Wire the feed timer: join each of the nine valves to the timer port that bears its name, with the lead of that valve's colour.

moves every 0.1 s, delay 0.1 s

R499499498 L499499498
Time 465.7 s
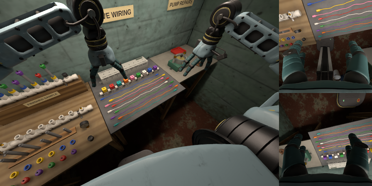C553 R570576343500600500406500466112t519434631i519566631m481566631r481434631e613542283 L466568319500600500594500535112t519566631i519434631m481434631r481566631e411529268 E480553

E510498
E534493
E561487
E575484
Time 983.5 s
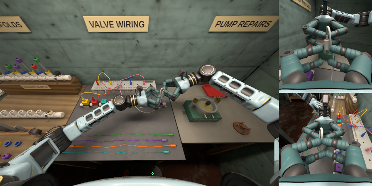C549 R528590325412544484482500598000t518486607i519500607m481505610r481496610e614566267 L530594323598492516515494401007t519514606i519491603m481491603r481508603e415602268 E500549

L511504499t500498500i500499503m500499503r500501503
Lt500497500i500501501m500501501r500499501
Lt500499501i500500502m500500502r500500502
Rt500512491i500484482m500478476r500522477 Lr500501502
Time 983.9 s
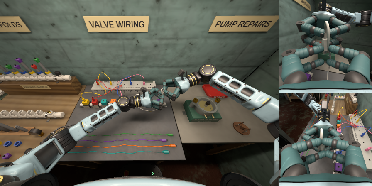C549 R528590325412544484482500598000t518486607i519500607m481505610r481496610e614566267 L533595323598492516516494401008t519513607i519489606m481489606r481510606e418603268 E500549

Rt500513489i500482479m500476472r500524473 Li500499502
Rt500515487i500481476m500475469r500525470 Lt500500501m500499501r500501501
Rt500515486i500480474m500474467r500526468 Lt500500501r500501501
Li500499501m500499501
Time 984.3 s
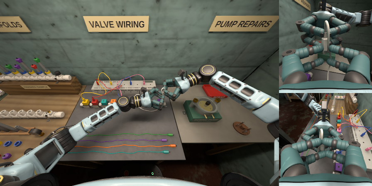C549 R528590325412544484482500598000t518486607i519500607m481505610r481496610e614566267 L533596323598492516516494401009t519514608i519488607m481488608r481511607e418603268 E500549

L500499500t500500501r500501501
L501498500500500499500
L501498500500500498500
L501498500500500497500
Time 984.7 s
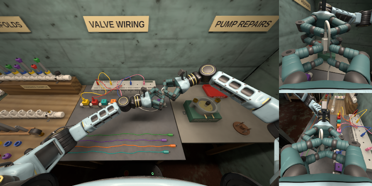C549 R528590325412544484482500598000t518486607i519500607m481505610r481496610e614566267 L533595324598491516516494401011t519515609i519488608m481487609r481512608e419604268 E500549

hold
hold
hold
hold
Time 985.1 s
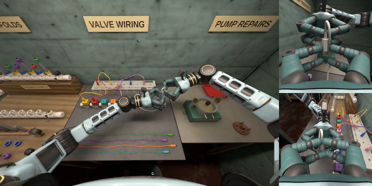C549 R528590325412544484482500598000t518486607i519500607m481505610r481496610e614566267 L534595324598489516515493401011t519515609i519488608m481487609r481512608e420605267 E500549

Lt500496498i500503499m500503498r500497498
hold
hold
Li500503499
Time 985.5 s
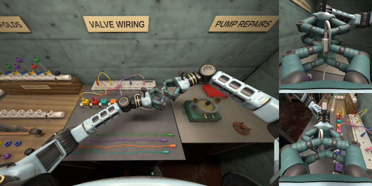C549 R528590325412544484482500598000t518486607i519500607m481505610r481496610e614566267 L534595324598489516515493401010t519514609i519489607m481490607r481509606e420605267 E500549

Lr500499500
Lm500501500
hold
L500499499
Lt500496498
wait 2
Lt500499499i500500501m500498501r500502501
Lt500505501i500493503m500491503r500510503
Lt500511502i500486504m500484504r500517504
Lt500512502i500485504m500484504r500517504
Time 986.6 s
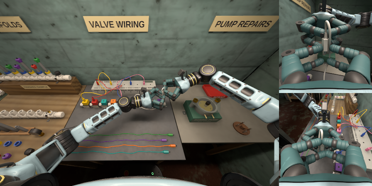C549 R528590325412544484482500598000t518486607i519500607m481505610r481496610e614566267 L534595324598489516515493401019t519519610i519484609m481484609r481516609e420605267 E500549

Rt500514488i500481477m500475470r500524471 Lt500510502i500488503
Rt500512491i500484482m500477475r500522476 Lt500505500i500492501
Rt500511492i500485484m500478478r500521479 Lt500501500i500497500
hold
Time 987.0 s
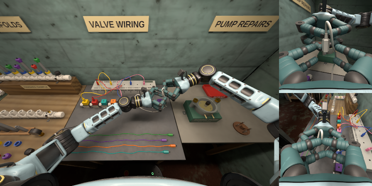C549 R528590325412544484482500598000t518486607i519500607m481505611r481496610e614566267 L534595324598489516515493401038t519527611i519473612m481473611r481527611e420605267 E500549

Rm500478477
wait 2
L499499497t500501501i500499501m500499501r500502502
L500499495
L500499493r500502502e498499500
L500499492e497499500
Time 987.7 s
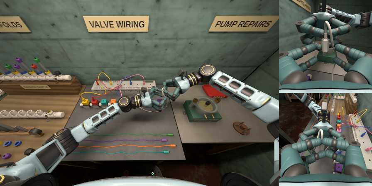C549 R528590325412544484482500598000t518486607i519500607m481505611r481496610e614566267 L534595323598489516515493401039t519528612i519472612m481472612r481528613e419605267 E500549

Le498499501
Rt500512491i500484482m500477475r500522476
Rt500513489i500482479m500476472r500524473
Rt500515487i500481476m500474468r500525469
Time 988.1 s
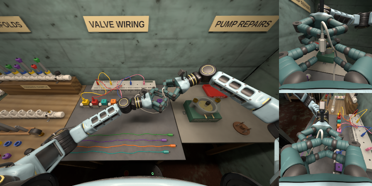C549 R528590325412544484482500598000t518486607i519500607m481505611r481496610e614566267 L534595322598489516516493401040t519528612i519472612m481472612r481529613e418604267 E500549

Ri500480474m500474466r500525467
Rr500525468 Lr500500499
L498500498
L494500498
L490500497
Rt500513489i500482479m500476471r500524473 L486501497
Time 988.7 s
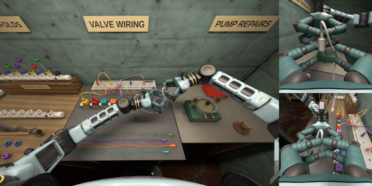C549 R528590325412544484482500598000t518486607i519500607m481505611r481496610e614566267 L533595321598489516515493401040t519528612i519472612m481472612r481528612e417604266 E500549

Rt500511492i500485484m500478477r500521478 L483501497
L481502497
L482501497
L484501498
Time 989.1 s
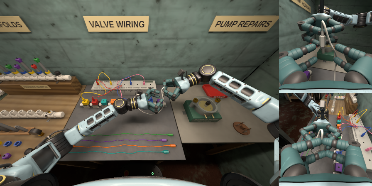C549 R528590325412544484482500598000t518486607i519500607m481505611r481496610e614566267 L527596321598489516516493401040t519528612i519472612m481472612r481528612e414604264 E500549

L488501498
hold
hold
hold
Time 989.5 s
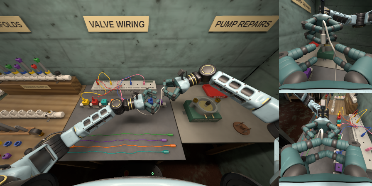C549 R528590325412544484482500598000t518486607i519500607m481505611r481496610e614566267 L524596320598489516515493401040t519528612i519472612m481472612r481528612e412605262 E500549

hold
L496500498
L494500497
L491500495
L490500492
L492500489
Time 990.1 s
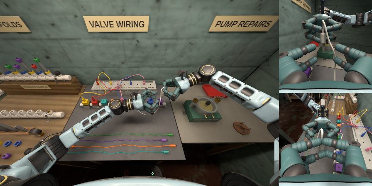C549 R528590325412544484482500598000t518486607i519500607m481505611r481496610e614566267 L523596320598489516515493401040t519528612i519472612m481472612r481528612e410605260 E500549

L496499486
L501499486
L505498488
L509498493
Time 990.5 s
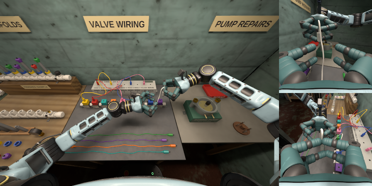C549 R528590325412544484482500598000t518486607i519500607m481505611r481496610e614566267 L522596316598489516516493401040t519528612i519472612m481472612r481528612e408605258 E500549

L512497497
L514497500
L514498501e509499510
L512498501e508499509
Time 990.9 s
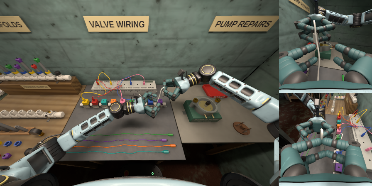C549 R528590325412544484482500598000t518486607i519500607m481505611r481496610e614566267 L526596315598489516515493401040t519528612i519472612m481472612r481528612e411605261 E500549

L509499500e506499507
Le504499504
L502499499
hold
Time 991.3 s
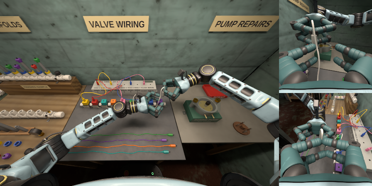C549 R528590325412544484482500598000t518486607i519500607m481505611r481496610e614566267 L529595315598489516515493401040t519528612i519472612m481472612r481528612e412605262 E500549

hold
hold
L500499501
L501499504
L502499507
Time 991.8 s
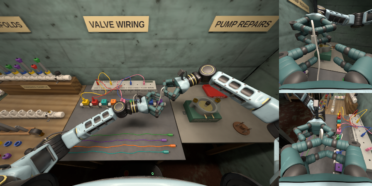C549 R528590325412544484482500598000t518486607i519500607m481505611r481496610e614566267 L529595316598489516515493401040t519528612i519472612m481472612r481528612e413605263 E500549

L503499510
L505499511
L507499512
L507499511500500502500
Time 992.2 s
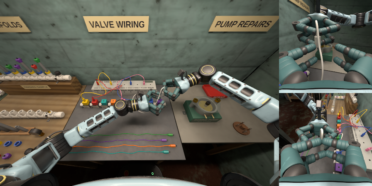C549 R528590325412544484482500598000t518486607i519500607m481505611r481496610e614566267 L530595319598489516515493401040t519528612i519472612m481472612r481528612e416605265 E500549

L506499510500500504500
L505499508499500506500
L503500506499500506500
hold
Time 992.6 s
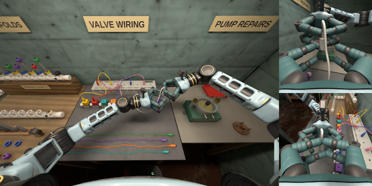C549 R528590325412544484482500598000t518486607i519500607m481505611r481496610e614566267 L533595323599493516515494401040t519528612i519472612m481472612r481528612e416601270 E500549

L499499501500500503500
hold
hold
hold
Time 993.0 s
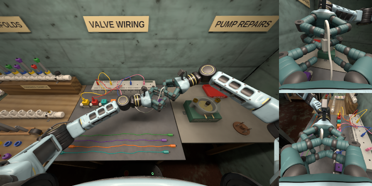C549 R528590325412544484482500598000t518486607i519500607m481505611r481496610e614566267 L533596323599496516516494401040t519528612i519472612m481472612r481528612e415600271 E500549

hold
Lt500491497i500509497m500509497r500491497
Lt500497498i500505498m500505498r500495498
Lt500490495i500515492m500515492r500484492
Lt500496498i500501498m500502498r500499498
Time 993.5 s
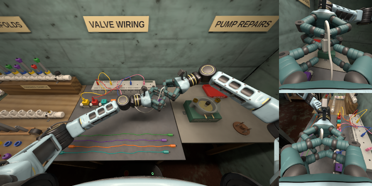C549 R528590325412544484482500598000t518486607i519500607m481505611r481496610e614566267 L533596323599497516516494401030t519523610i519477611m481477611r481523610e415599271 E500549

Lt500494497i500508496m500508496r500493496
Lt500500501i500499502m500498502r500502502
hold
Li500498502m500497502r500502502
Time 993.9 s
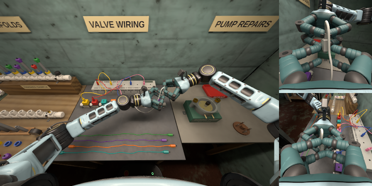C549 R528590325412544484482500598000t518486607i519500607m481505611r481496610e614566267 L533596323599497516516494401020t519518609i519482608m481482608r481518608e415599271 E500549

hold
Li500499500
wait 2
Lt500495500i500505500m500505500r500495500
hold
Lt500495500i500505500m500505500r500495500
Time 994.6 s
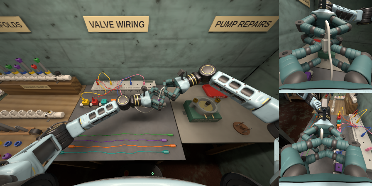C549 R528590325412544484482500598000t518486607i519500607m481505611r481496610e614566267 L533596323599497516516494401015t519516609i519484609m481484609r481516609e415599271 E500549

Lt500495500i500505500m500505500r500495500
Lt500495500i500505500m500505500r500495500
Lt500499500i500505500m500505500r500495500
Lt500501500i500500499m500505500r500495500
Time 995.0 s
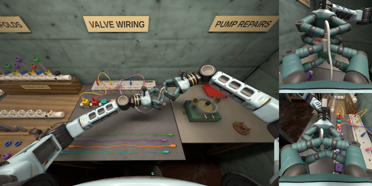C549 R528590325412544484482500598000t518486607i519500607m481505611r481496610e614566267 L533596323599497516516494401008t519512610i519488610m481489609r481511609e415599271 E500549

Lt500501499i500499499m500505500r500495500
Lm500505500r500495500
Lt500496498i500506497m500503497r500497497
hold
Lm500502497r500498497
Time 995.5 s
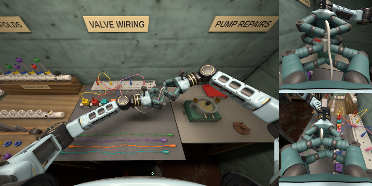C549 R528590325412544484482500598000t518486607i519500607m481505611r481496610e614566267 L533596323599497516516494401007t519512609i519489609m481493608r481506608e415599271 E500549

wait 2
Rt500510493i500487486m500480480r500519481
Rt500504498i500499495m500492490r500507491
Rt500497502i500513501m500508497r500491498
Rt500495502i500518502m500514498r500485499
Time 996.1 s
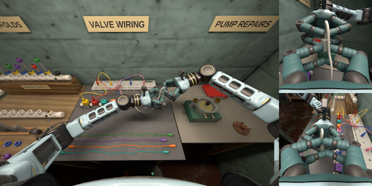C549 R528590325412544484482500598000t518486607i519503607m481506609r481495609e614566267 L533596323599497516516494401007t519512609i519489609m481493608r481506608e415599271 E500549

Rt500493503i500519503
Ri500511502r500489502
Rt500498501r500492501
Rr500496501 Li500504498m500503498r500497498
